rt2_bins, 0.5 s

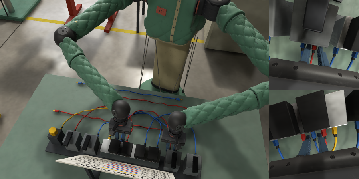R 868 25 931, 25 6 -97, 22 -98 0, 21. L 813 279 922, 25 5 -97, 21 -98 0, 21. Base. Camera 1284 293 1991, -55 -25 -79, -41 91 0

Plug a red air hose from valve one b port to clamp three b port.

0 116 63 155 128 129 72 193 113 120 155 130 128 187 193 128 128 128
